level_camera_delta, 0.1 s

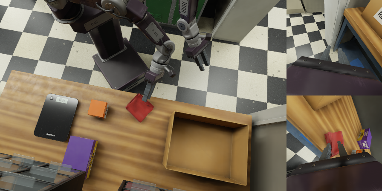R 15 816 213, -29 67 -68, -46 -72 -52, 27. L 325 839 393, 50 71 -50, -70 1 -71, 30. Camera 864, 0 96 27, 100 0 0

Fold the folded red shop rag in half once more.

R505466516511500490515 L500500500500500500500
